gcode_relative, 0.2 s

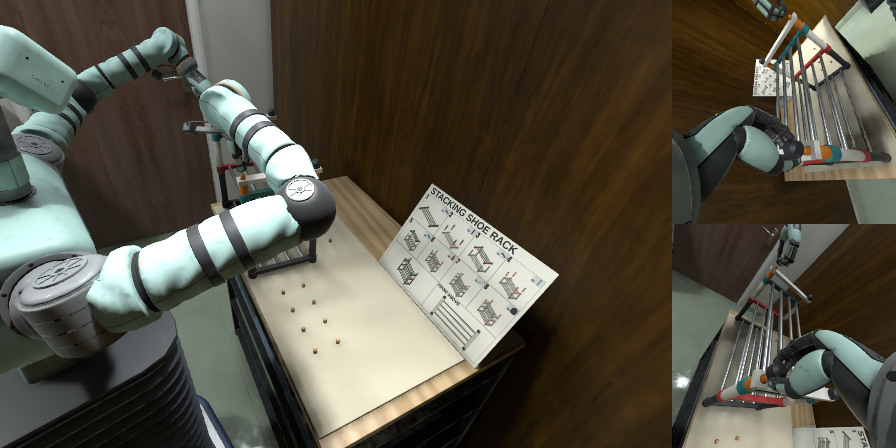R 431 51 381, 2 1 -100, 68 74 2, 15, tips 12 26 104, 21 54 105, 5 53 104. L 535 426 381, 27 7 -96, -30 95 -1, 17, tips 13 -25 104, 21 -54 105, 5 -53 105. Base. Camera 88 -644 783, 56 58 -60, 75 -65 7

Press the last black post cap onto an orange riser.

T1 G91 G1 X0.0 Y0.4 Z-0.1 A0.0 B0.0 C0.0 S0.6
T2 G91 G1 X0.6 Y0.4 Z-0.3 A-0.1 B0.0 C0.2 S1.2
